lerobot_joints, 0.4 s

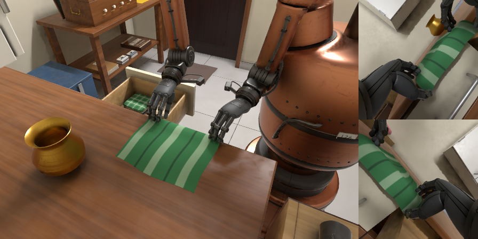R joints 69 53 -4 118 -72 -69 -11, 328 -426 864, 54 5 -84, 84 7 54, 50, tips 12 8 104, 18 71 105, 3 71 105, -11 71 102. L joints -71 91 -3 102 58 -69 -8, 324 -251 864, 52 -13 -84, -81 22 -54, 51, tips 13 -8 104, 17 -71 106, 4 -71 105, -11 -71 102. Torso joints 206. Camera 763 -144 1319, -66 -34 -67, -45 89 -1
{"right_j1.pos": 68.6, "right_j2.pos": 52.6, "right_j3.pos": -4.3, "right_j4.pos": 118.3, "right_j5.pos": -72.1, "right_j6.pos": -69.5, "right_j7.pos": -10.5, "right_grip.pos": 62, "right_thumb_x.pos": 12.4, "right_thumb_y.pos": 7.8, "right_thumb_z.pos": 104.3, "right_index_x.pos": 17.7, "right_index_y.pos": 70.5, "right_index_z.pos": 105.5, "right_middle_x.pos": 3.4, "right_middle_y.pos": 70.6, "right_middle_z.pos": 105.2, "right_ring_x.pos": -10.6, "right_ring_y.pos": 70.6, "right_ring_z.pos": 102.5, "left_j1.pos": -70.6, "left_j2.pos": 91.2, "left_j3.pos": -3.2, "left_j4.pos": 102.2, "left_j5.pos": 58.4, "left_j6.pos": -69.5, "left_j7.pos": -7.6, "left_grip.pos": 63, "left_thumb_x.pos": 12.6, "left_thumb_y.pos": -7.5, "left_thumb_z.pos": 104.3, "left_index_x.pos": 17.4, "left_index_y.pos": -70.8, "left_index_z.pos": 105.5, "left_middle_x.pos": 3.6, "left_middle_y.pos": -71.1, "left_middle_z.pos": 105.2, "left_ring_x.pos": -10.6, "left_ring_y.pos": -71.1, "left_ring_z.pos": 102.4, "t1.pos": 206.4}

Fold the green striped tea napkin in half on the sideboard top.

{"right_j1.pos": 68.6, "right_j2.pos": 52.6, "right_j3.pos": -4.3, "right_j4.pos": 118.3, "right_j5.pos": -72.1, "right_j6.pos": -69.5, "right_j7.pos": -10.5, "right_grip.pos": 63, "right_thumb_x.pos": 12.4, "right_thumb_y.pos": 7.0, "right_thumb_z.pos": 104.4, "right_index_x.pos": 17.7, "right_index_y.pos": 70.9, "right_index_z.pos": 105.3, "right_middle_x.pos": 3.4, "right_middle_y.pos": 70.6, "right_middle_z.pos": 105.2, "right_ring_x.pos": -10.5, "right_ring_y.pos": 70.8, "right_ring_z.pos": 102.5, "left_j1.pos": -70.4, "left_j2.pos": 91.2, "left_j3.pos": -3.3, "left_j4.pos": 102.4, "left_j5.pos": 58.2, "left_j6.pos": -69.5, "left_j7.pos": -7.3, "left_grip.pos": 63, "left_thumb_x.pos": 12.7, "left_thumb_y.pos": -7.3, "left_thumb_z.pos": 104.2, "left_index_x.pos": 17.4, "left_index_y.pos": -71.0, "left_index_z.pos": 105.8, "left_middle_x.pos": 3.6, "left_middle_y.pos": -71.3, "left_middle_z.pos": 105.3, "left_ring_x.pos": -10.5, "left_ring_y.pos": -71.3, "left_ring_z.pos": 102.4, "t1.pos": 206.4}
